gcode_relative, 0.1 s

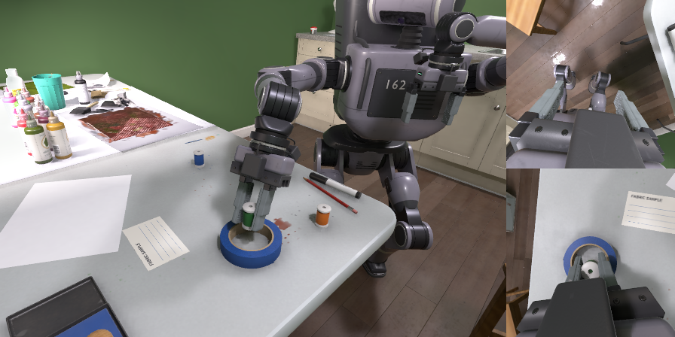R 664 -464 59, 39 -21 -90, -47 -88 0, 28. L 340 -31 154, 0 0 -100, 0 -100 0, 94. Camera 1089 -453 391, -88 -1 -48, -3 100 4

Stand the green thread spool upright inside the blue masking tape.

T1 G91 G1 X1.2 Y0.8 Z-2.7 A0.0 B0.0 C0.0 S18.3
